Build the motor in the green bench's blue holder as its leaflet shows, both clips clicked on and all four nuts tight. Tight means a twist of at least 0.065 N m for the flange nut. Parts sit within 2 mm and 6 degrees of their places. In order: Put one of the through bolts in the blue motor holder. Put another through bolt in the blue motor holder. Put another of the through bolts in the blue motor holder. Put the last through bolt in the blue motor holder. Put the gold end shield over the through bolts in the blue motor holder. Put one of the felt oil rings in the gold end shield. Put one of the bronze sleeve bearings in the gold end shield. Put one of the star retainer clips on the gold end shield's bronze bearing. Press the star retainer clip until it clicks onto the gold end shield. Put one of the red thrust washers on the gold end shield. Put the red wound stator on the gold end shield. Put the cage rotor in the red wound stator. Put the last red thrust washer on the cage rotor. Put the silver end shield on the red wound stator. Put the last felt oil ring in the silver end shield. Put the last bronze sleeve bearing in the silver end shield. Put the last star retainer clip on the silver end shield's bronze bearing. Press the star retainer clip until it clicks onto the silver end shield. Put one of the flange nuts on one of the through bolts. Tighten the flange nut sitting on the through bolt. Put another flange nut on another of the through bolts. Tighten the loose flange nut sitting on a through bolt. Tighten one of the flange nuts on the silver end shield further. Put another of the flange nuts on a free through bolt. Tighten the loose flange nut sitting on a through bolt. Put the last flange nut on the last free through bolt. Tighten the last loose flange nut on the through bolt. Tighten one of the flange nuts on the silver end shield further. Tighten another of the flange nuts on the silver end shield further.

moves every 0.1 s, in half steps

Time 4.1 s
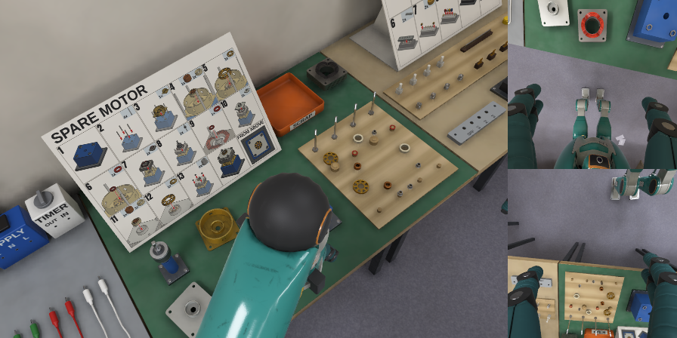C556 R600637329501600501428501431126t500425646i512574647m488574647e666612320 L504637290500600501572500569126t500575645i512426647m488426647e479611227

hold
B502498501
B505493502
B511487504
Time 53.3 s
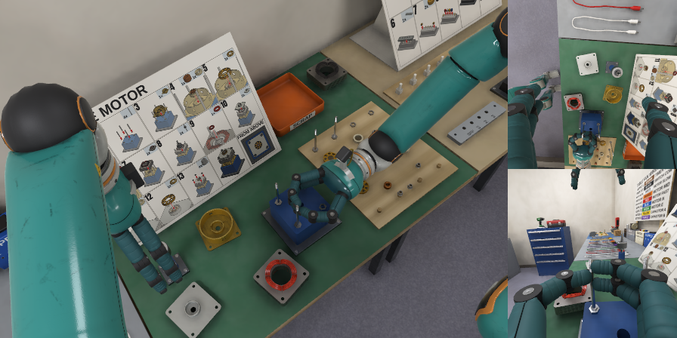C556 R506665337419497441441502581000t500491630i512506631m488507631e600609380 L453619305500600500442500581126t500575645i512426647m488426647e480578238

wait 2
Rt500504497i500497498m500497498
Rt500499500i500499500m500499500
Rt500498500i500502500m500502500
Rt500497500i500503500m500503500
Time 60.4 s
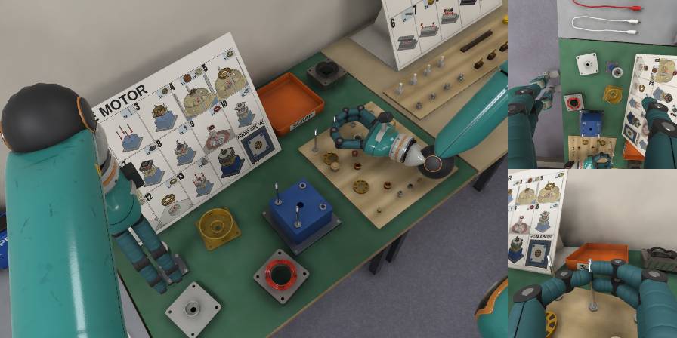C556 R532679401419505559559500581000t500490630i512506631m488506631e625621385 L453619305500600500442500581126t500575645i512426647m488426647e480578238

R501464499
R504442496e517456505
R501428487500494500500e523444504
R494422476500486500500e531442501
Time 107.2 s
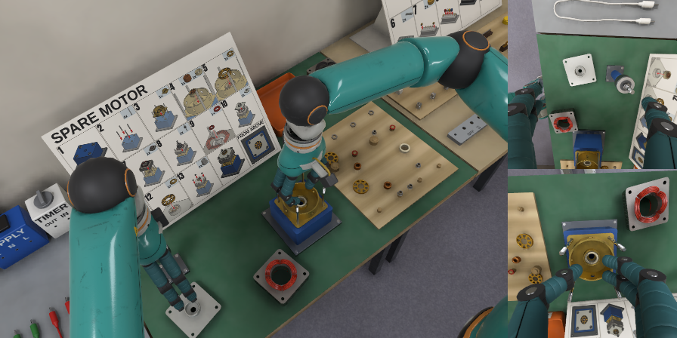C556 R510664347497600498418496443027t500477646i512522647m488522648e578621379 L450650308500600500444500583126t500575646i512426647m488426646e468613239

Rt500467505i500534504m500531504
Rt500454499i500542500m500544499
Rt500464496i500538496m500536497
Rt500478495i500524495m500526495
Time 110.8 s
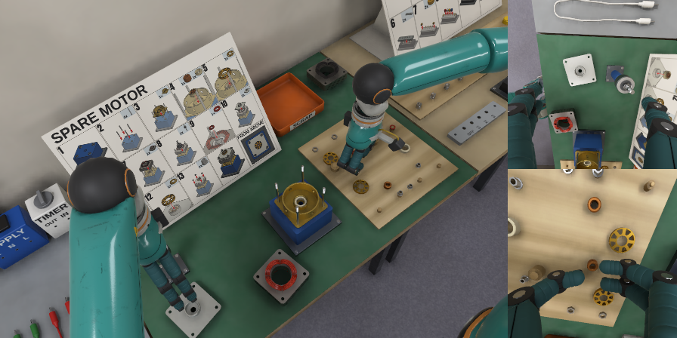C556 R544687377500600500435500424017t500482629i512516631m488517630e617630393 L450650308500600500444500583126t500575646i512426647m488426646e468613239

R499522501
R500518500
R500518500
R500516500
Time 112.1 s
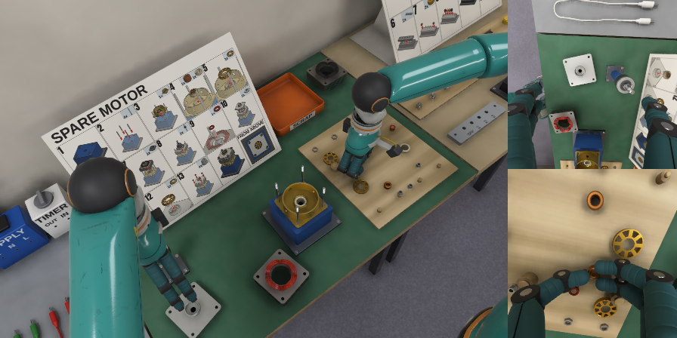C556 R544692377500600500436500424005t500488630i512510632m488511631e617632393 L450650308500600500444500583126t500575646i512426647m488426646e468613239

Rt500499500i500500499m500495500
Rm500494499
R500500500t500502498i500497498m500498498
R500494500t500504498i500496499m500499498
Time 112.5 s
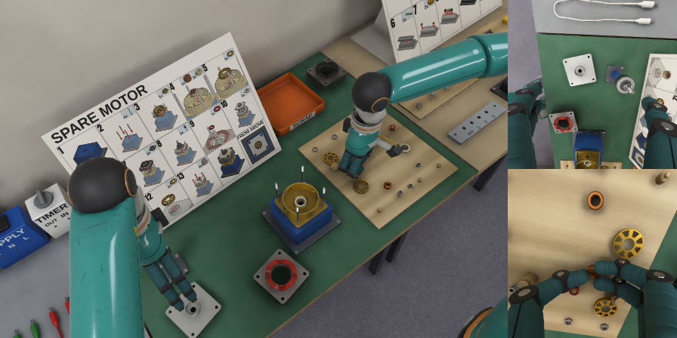C556 R544692377500600500435500424005t500487630i512510631m488508631e617632393 L450650308500600500444500583126t500575646i512426647m488426646e468613239

R500484500
R500470500
R499462501t500503498
R500474500
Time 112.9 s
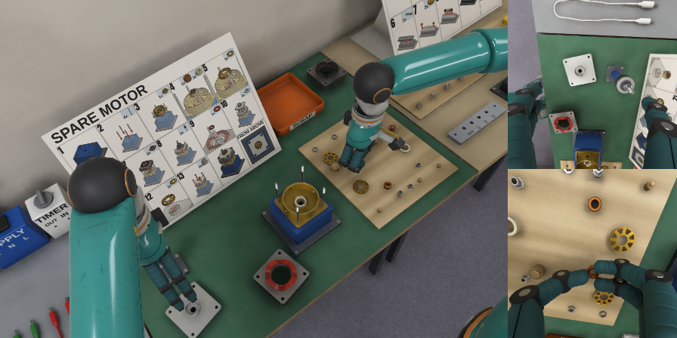C556 R544686378500600500436500424005t500487630i512510632m488509631e617630393 L450650308500600500444500583126t500575646i512426647m488426646e468613239

hold
R500500500
hold
R497496497
R484478488499502499500e483486498
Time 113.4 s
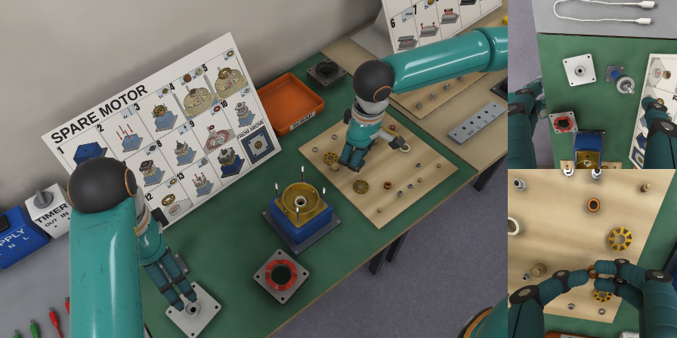C556 R543684377500600500435500424005t500487630i512510632m488509631e616630392 L451650308500600500444500583126t500575646i512426647m488426646e468613239

R470456476497506497500
R458438466497510497500
R452428460496514496500
R449424458496514496500
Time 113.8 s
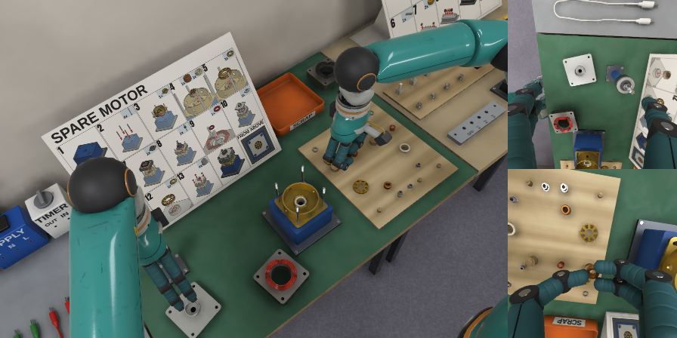C556 R534671369502600497429499429005t500487630i512510632m488509631e606625391 L450650308500600500444500583126t500575646i512426647m488426646e468613239

R449424455496512496500
R446430452496512496500
R439440448494514495500e426468466
R432464442493514496500e424474462
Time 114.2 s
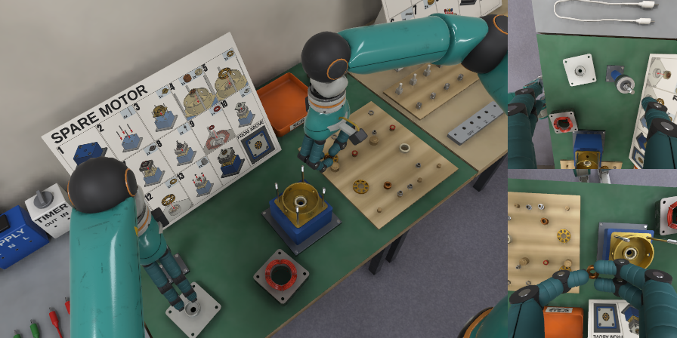C556 R522656358505600492423499437005t500487630i512510632m488509631e590619385 L450650308500600500444500583126t500575646i512426647m488426646e468613239

R429488439494514497500
R438524447496510499500
R452554460499508499500
R476564479i500496497m500499500
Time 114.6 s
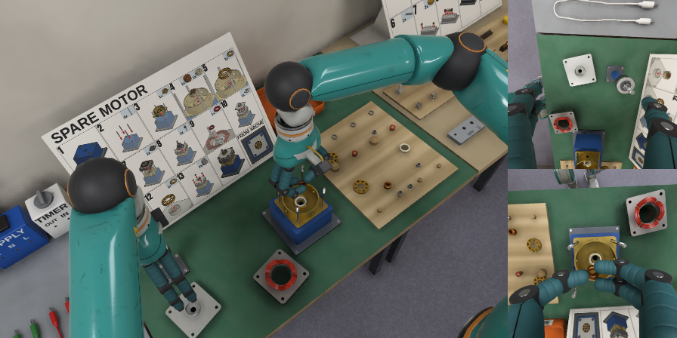C556 R510663348507599489418499442005t500487630i512510632m488509631e576620377 L450650308500600500444500583126t500575646i512426647m488426646e468613239

R493556493499502501500
R500534500499500501500
hold
hold
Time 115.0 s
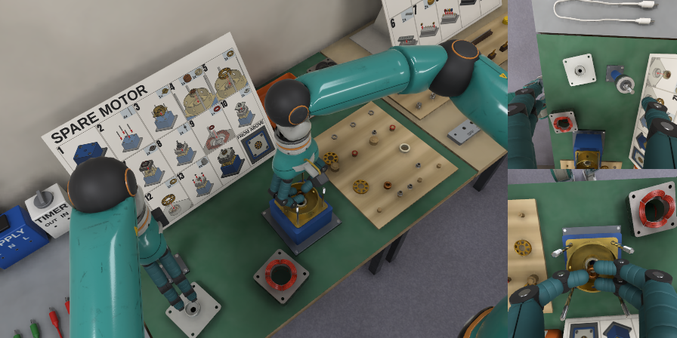C556 R510669347506599489418499443005t500487630i512509631m488509631e575624378 L450650308500600500444500583126t500575646i512426647m488426646e468613239

hold
R501504499510500507500
R500508497519500512500
R500510497515500508500
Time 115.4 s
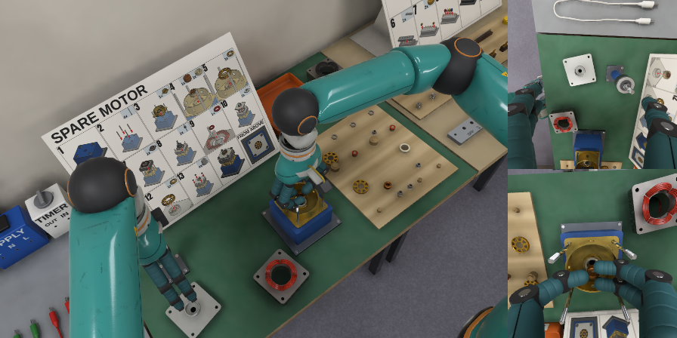C556 R510670347501600497418499442005t500487630i512509631m488509631e576624378 L450650308500600500444500583126t500575646i512426647m488426646e468613239

R500512500506500503500
hold
hold
hold
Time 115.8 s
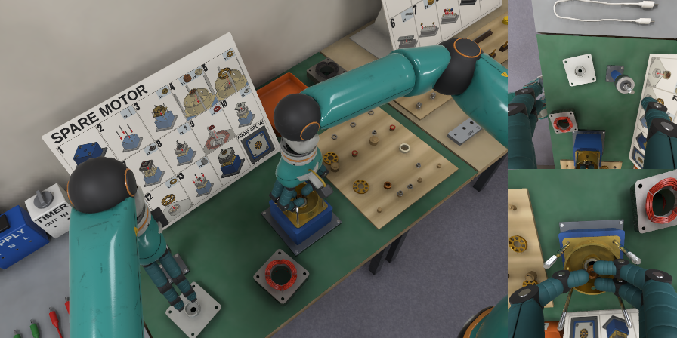C556 R510672347501600498418500443005t500487630i512509631m488509631e576624378 L450650308500600500444500583126t500575646i512426647m488426646e468613239

R501502499
R500506500
R500506500
R500506500
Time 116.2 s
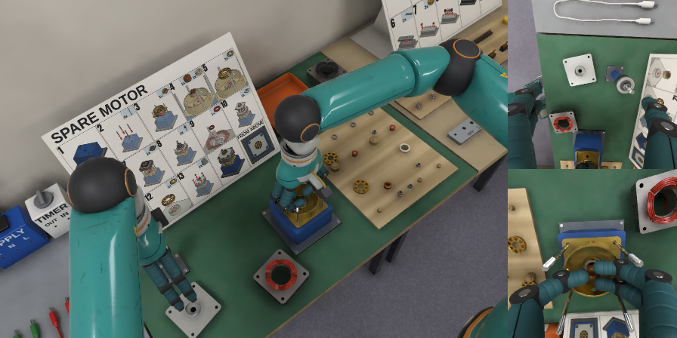C556 R510673347501600498418500443005t500487630i512509630m488510632e576625379 L450650308500600500444500583126t500575646i512426647m488426646e468613239

hold
hold
hold
Rt500501499i500499499m500499499
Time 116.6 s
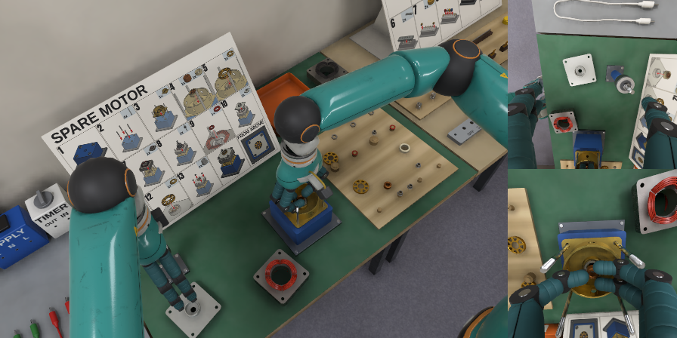C556 R510673347501600498418500443005t500487630i512509630m488510632e576625379 L450650308500600500444500583126t500575646i512426647m488426646e468613239

Rt500500501i500500501m500499500
Rt500498500i500502500m500502500
Rt500497500i500503500m500503500
Rt500495500i500506500m500507500
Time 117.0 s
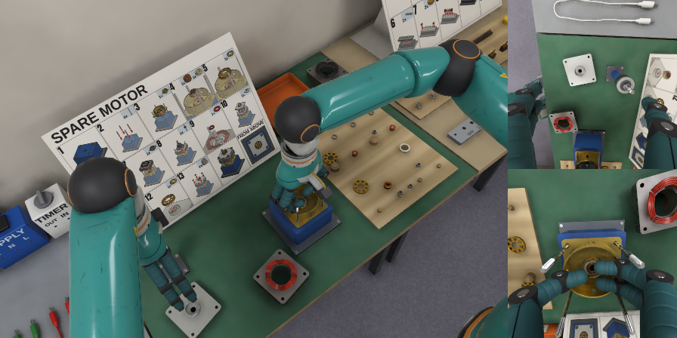C556 R510673347501600498418500443009t500485630i512511630m488511631e576625379 L450650308500600500444500583126t500575646i512426647m488426646e468613239

Rt500497499
Rm500503499
hold
R500492500t500496500i500505500m500504499
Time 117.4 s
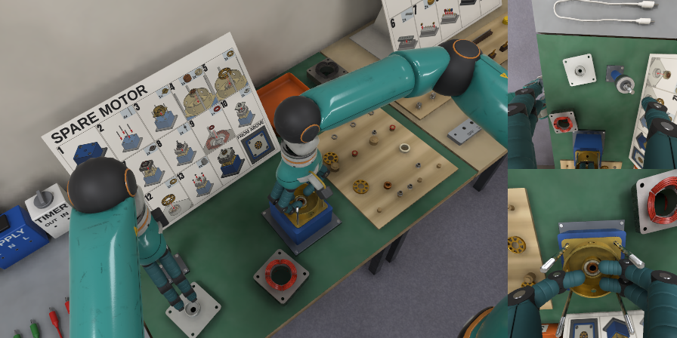C556 R510673347501600498418500443015t500483629i512515631m488516631e576625379 L450650308500600500444500583126t500575646i512426647m488426646e468613239

R500480500i500505500
R500466500m500504500e498476496
R500454500
R500460500
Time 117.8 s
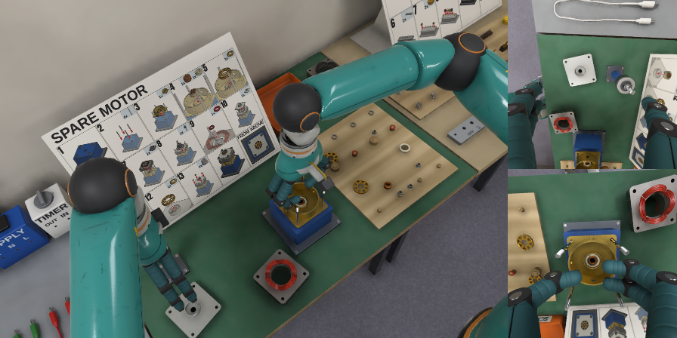C556 R510665347501600498418499442023t500479629i512520631m488520631e576621378 L450650308500600500444500583126t500575646i512426647m488426646e468614239

R500478500
hold
hold
hold
R503478503t500494500i500506500m500506500
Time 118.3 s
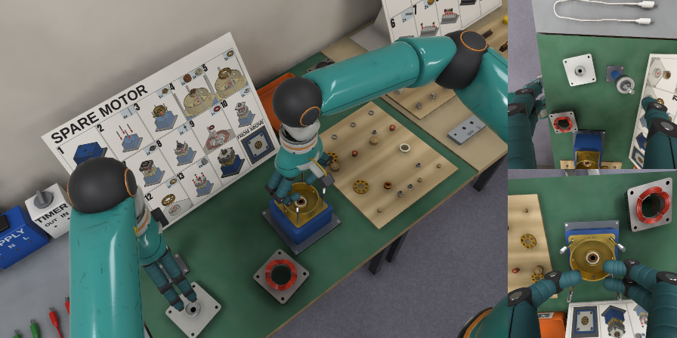C556 R510663347501600498418500443024t500479630i512520631m488520631e576620377 L450650308500600500444500583126t500575646i512426647m488426646e468614239

R513458506
R545464522
R577486537
R593508546e593502546
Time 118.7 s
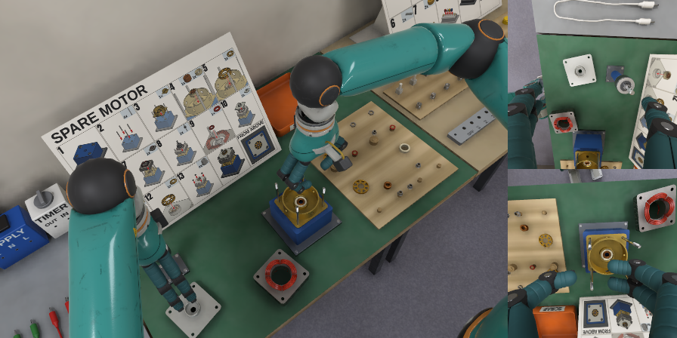C556 R519657352500600499418500443035t500473629i512525631m488526631e585617382 L450650308500600500444500583126t500575646i512426647m488426646e468614239

R590526543501500499500
R574554534501500499500
R557580527
R548594524500500500500
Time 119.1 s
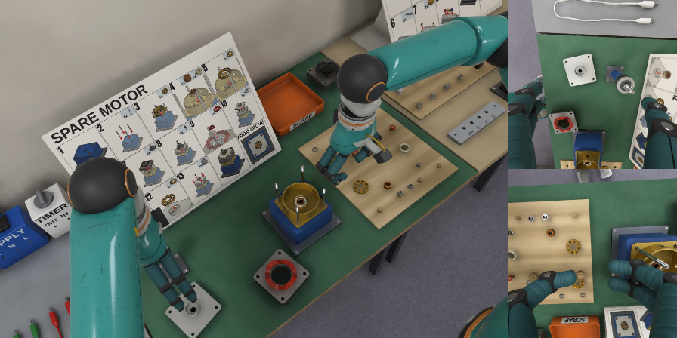C556 R535668360500600500418500443036t500473629i512526631m488526631e602622389 L450650308500600500444500583126t500575646i512426647m488426646e468613239

R545592522
R538578518e544524510
R529558513
R516532506
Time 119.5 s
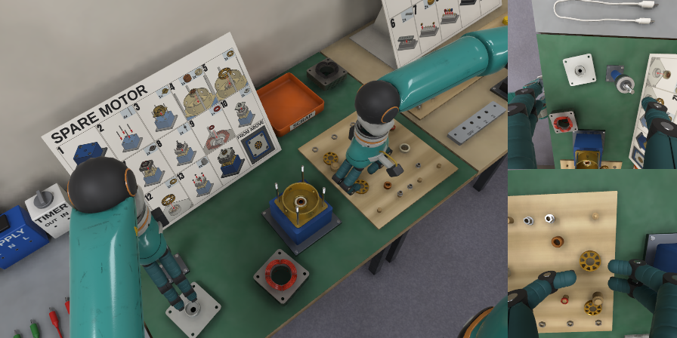C556 R543685364500600500418500443036t500473629i512526631m488526631e612628392 L451650308500600500444500583126t500575646i512426647m488426646e468613239

hold
hold
hold
R496512499501500501500
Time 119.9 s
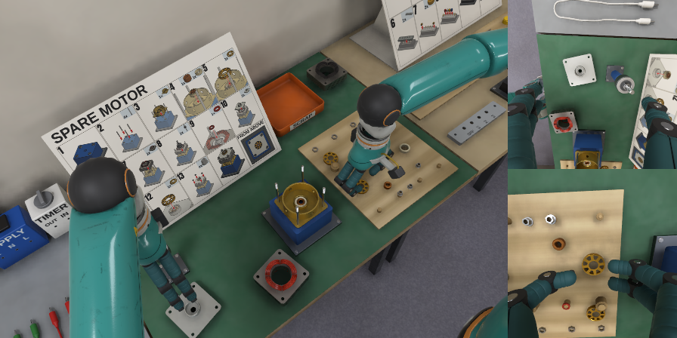C556 R544687364500600500418500443036t500473629i512526631m488526631e613628392 L450650308500600500444500583126t500575646i512426647m488426646e468613239

R496522499
R496524499
R499520499
R500518500
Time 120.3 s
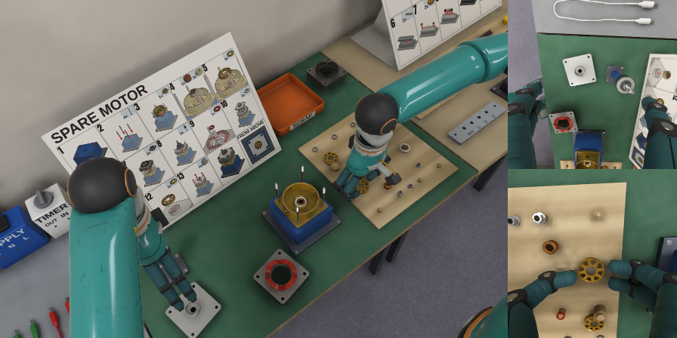C556 R543692364500600500418500443036t500473629i512526631m488526631e612631392 L450650308500600500444500583126t500575646i512426647m488426646e468613239

R500516500
hold
R500502500
Rt500506500i500495500m500496500
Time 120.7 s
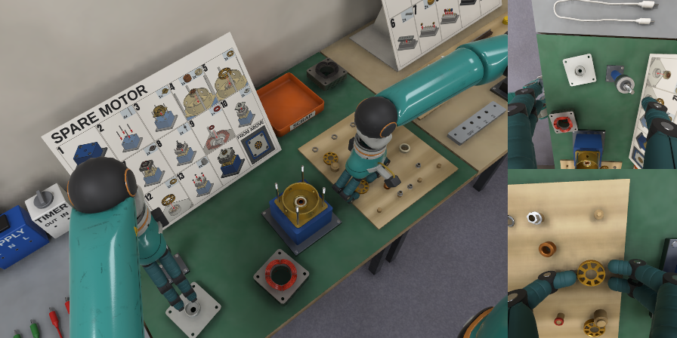C556 R543693364500600500418500443035t500473629i512526631m488526631e612632392 L450650308500600500444500583126t500575646i512426647m488426646e468613239

Rt500507500m500495500
Ri500495500m500495500
Ri500495500m500495500
Rt500497500i500495500m500499500
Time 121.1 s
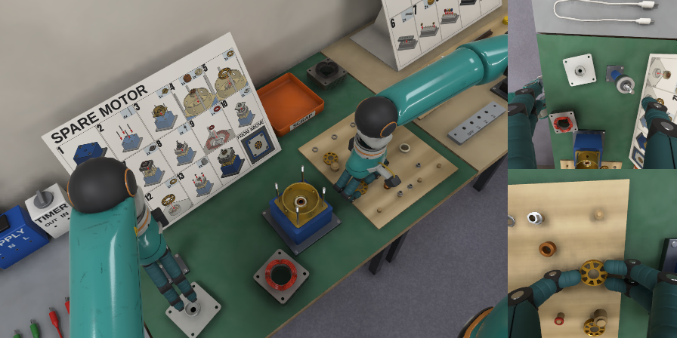C556 R543693364500600500418500443026t500478630i512521631m488522631e612632392 L450650308500600500444500583126t500575646i512426647m488426646e468613239

Rt500499499i500498499m500498499
Rt500501498i500498498m500498498
Ri500501499m500499499
Ri500499500m500498500
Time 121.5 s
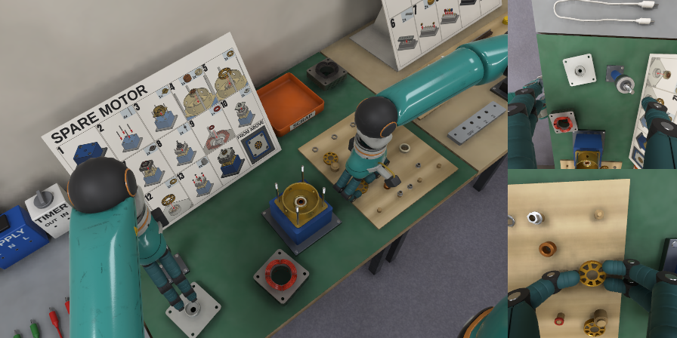C556 R543693364500600500418500443026t500477629i512520630m488521630e612632392 L450650308500600500444500583126t500575646i512426647m488426646e468613239

Rt500503500
R500498500
R500492500i500498499m500497499
R500484500t500503499
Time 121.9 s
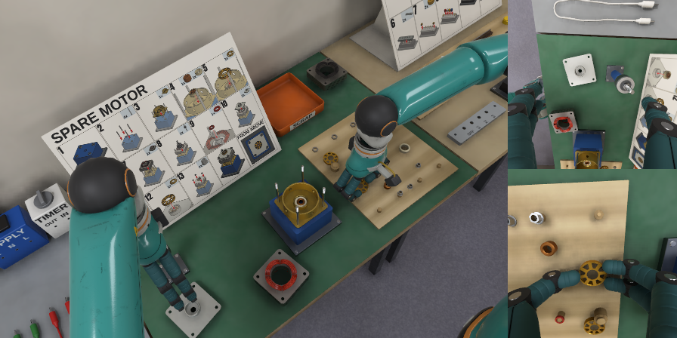C556 R543692364500600500418500443025t500477630i512519631m488521631e612631392 L450650308500600500444500583126t500575646i512426647m488426646e468613239

R500472500m500496499
R500464500
R499474501
hold
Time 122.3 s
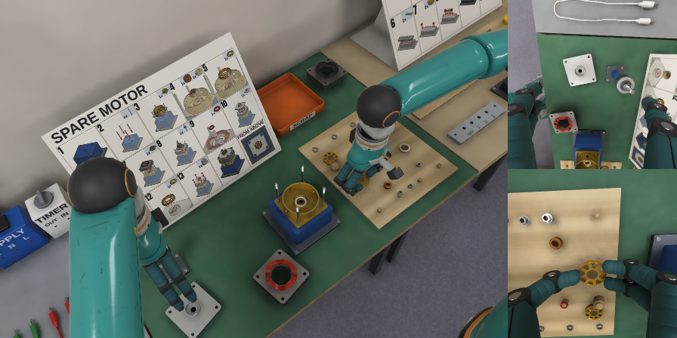C556 R543686364500600500418500443025t500477630i512519631m488521631e612629392 L450650308500600500444500583126t500575646i512426647m488426646e468613239

R500500500m500496498
hold
R500496500t500504498
R500478500
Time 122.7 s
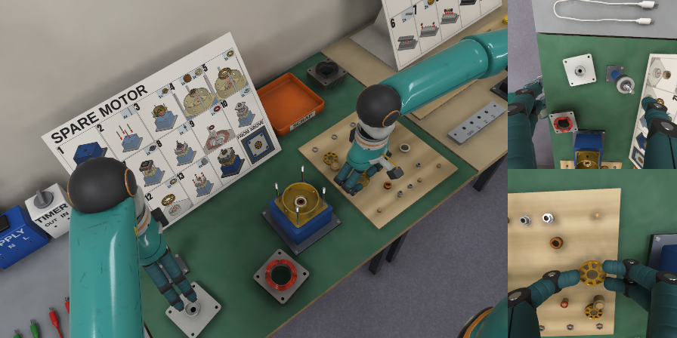C556 R543685364500600500418500443025t500477630i512519631m488521631e612629392 L450650308500600500444500583126t500575646i512426647m488426646e468613239

R494456497
R477436490i500497499
R461424481e451466489 Le500502500
R450420474e442462483
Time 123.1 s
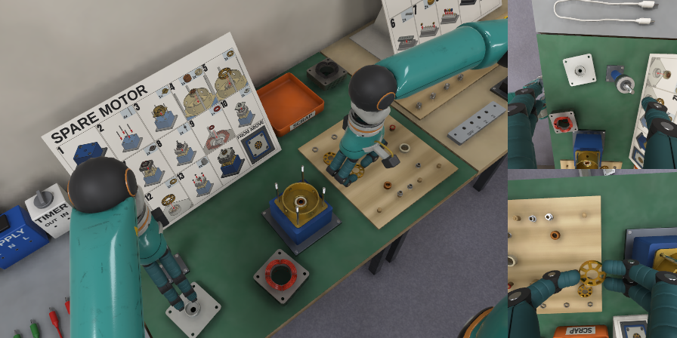C556 R537671361500600500418500443025t500477630i512519631m488521631e607624391 L450650308500600500444500583126t500575646i512426647m488426646e468613239

R448424475
R440432471
R433446467
R423468463
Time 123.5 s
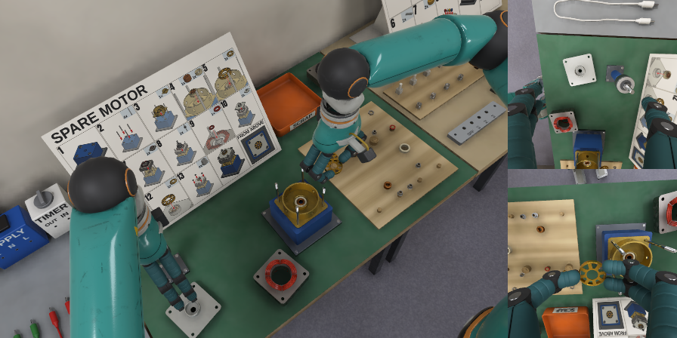C556 R524658354500600500418500443025t500477630i512519631m488521631e592617385 L450650308500600500444500583126t500575646i512426647m488426646e468613239

R417492461
R427520464
R445544472e449512473
R469554486501500501500
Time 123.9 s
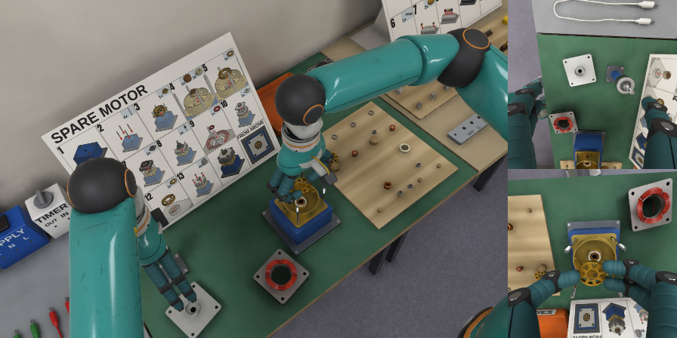C556 R510663347501600500418501442025t500477630i512519631m488521631e577619377 L450651308500600500444500583126t500575646i512426647m488426646e468613239

R490550496
R500530500
hold
R500500500
hold
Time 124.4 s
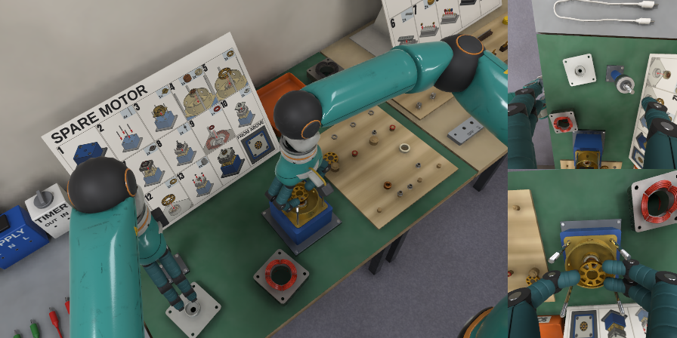C556 R509669347500600501418500443025t500477630i512519631m488521631e576622378 L450650308500600500444500583126t500575646i512426647m488426646e468613239

hold
R503504500
R503508500
R501512501
